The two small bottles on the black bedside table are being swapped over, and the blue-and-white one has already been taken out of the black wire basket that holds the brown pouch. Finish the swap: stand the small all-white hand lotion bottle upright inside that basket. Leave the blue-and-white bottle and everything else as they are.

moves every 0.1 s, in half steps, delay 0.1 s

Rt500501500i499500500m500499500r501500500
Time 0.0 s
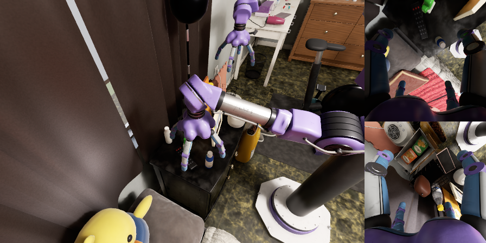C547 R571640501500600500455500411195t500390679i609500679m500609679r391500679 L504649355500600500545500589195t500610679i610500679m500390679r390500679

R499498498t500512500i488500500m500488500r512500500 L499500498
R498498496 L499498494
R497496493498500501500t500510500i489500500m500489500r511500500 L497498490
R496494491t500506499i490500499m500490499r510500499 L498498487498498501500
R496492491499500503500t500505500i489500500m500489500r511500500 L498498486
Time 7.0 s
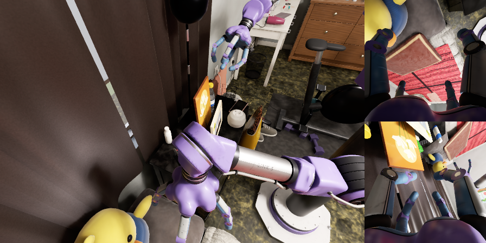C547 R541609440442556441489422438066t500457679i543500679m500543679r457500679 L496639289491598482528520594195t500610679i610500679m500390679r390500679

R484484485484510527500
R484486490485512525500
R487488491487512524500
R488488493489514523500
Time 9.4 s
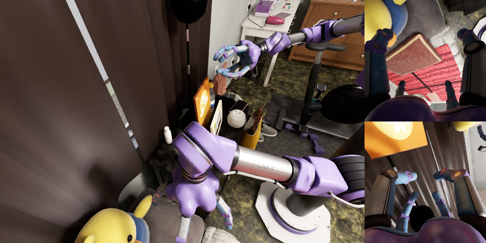C547 R538608432406518470497410457066t500457679i543500679m500543679r457500679 L496639289491598482528520594195t500610679i610500679m500390679r390500679

R503502496
hold
hold
R493500499502502499500
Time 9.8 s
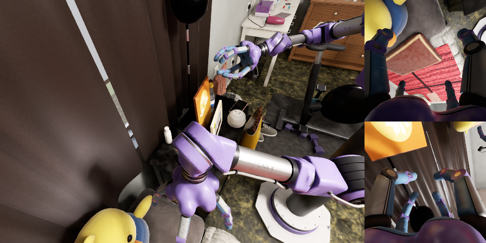C547 R538608432406518470497410457066t500457679i543500679m500543679r457500679 L496639289491598482528520594195t500610679i610500679m500390679r390500679

R487500495503502496500
R481500493503504496500
R478502491505504497500
R474502488507504497500
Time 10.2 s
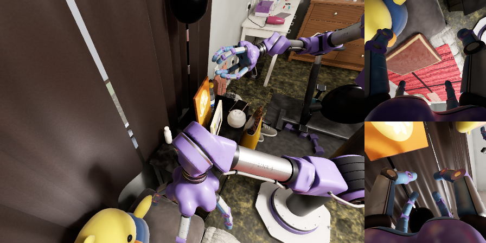C547 R534609430406521474493412454066t500457679i543500679m500543679r457500679 L496639289491598482528520594195t500610679i610500679m500390679r390500679

R472504487506504495500
R470504488506504495500
R467504487506504495500
R464504484507504492500
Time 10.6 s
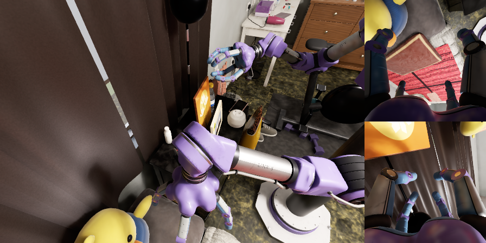C547 R528609428406525477490414450066t500457679i543500679m500543679r457500679 L496639289491598482528520594195t500610679i610500679m500390679r390500679

R461506483509504491500
R458506482509506491500
R457504480509506491500
R455504480511504490500
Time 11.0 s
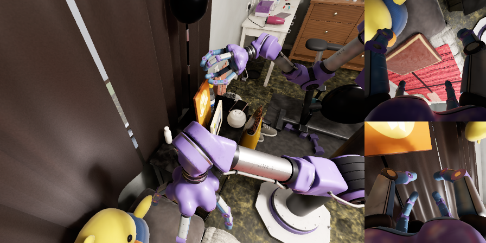C547 R519611424407532481483418445066t500457679i543500679m500543679r457500679 L496639289491598482528520594195t500610679i610500679m500390679r390500679

R455506480510504489500
R454508478510506489500
R453508476510506489500
R451508477512504488500
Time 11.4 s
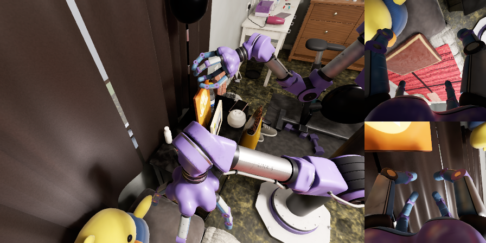C547 R509613420410541487475424439066t500457679i543500679m500543679r457500679 L496639289491598482528520594195t500610679i610500679m500390679r390500679

R449508478511504486500
R449510478511506486500
R449512476511506486500
R449514476511506486500
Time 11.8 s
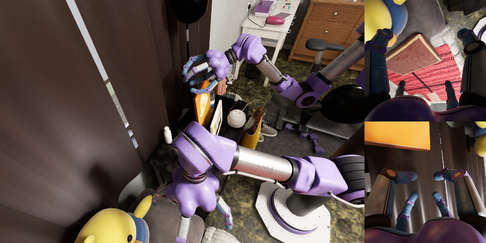C547 R498615415414551493466433434066t500457679i543500679m500543679r457500679 L496639289491598482528520594195t500610679i610500679m500390679r390500679

R449516478509506487500
R449518478509506487500
R450518479509508487500
R450520479509508487500
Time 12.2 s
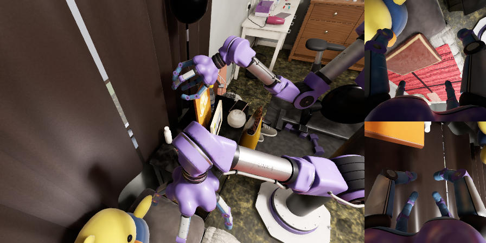C547 R487619410420559500457441431066t500457679i543500679m500543679r457500679 L496639289491598482528520594195t500610679i610500679m500390679r390500679

R452524479509508487500
R455526480509508487500
R458528478507508488500
R461532479507508488500
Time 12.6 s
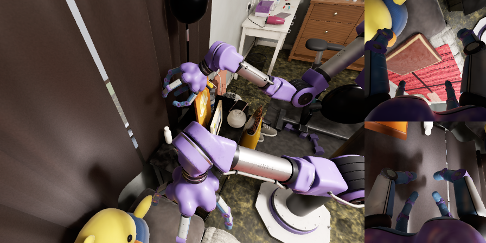C547 R478625405426567508448451430066t500457679i543500679m500543679r457500679 L496639289491598482528520594195t500610679i610500679m500390679r390500679

R465536481508508489500
R470538483506510490500
R474540483505510493500
R479542484504510494500
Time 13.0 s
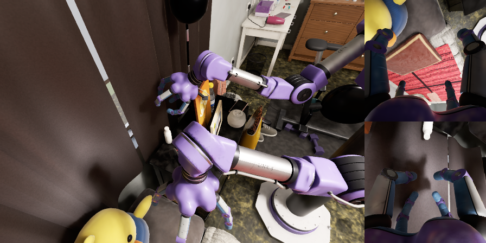C547 R471633402432572516440459432066t500457679i543500679m500543679r457500679 L496639289491598482528520594195t500610679i610500679m500390679r390500679

R485544487502508495500
R489542490502508495500
R492542493502508495500
R495538494501508497500
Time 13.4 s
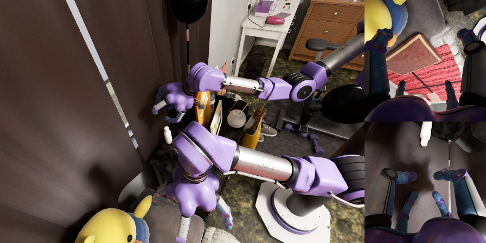C547 R469642399437574522434463435066t500457679i543500679m500543679r457500679 L496639289491598482528520594195t500610679i610500679m500390679r390500679

R498538496501508497500
R499536498499508498500
R497532499499506498500
R500528500499504498500
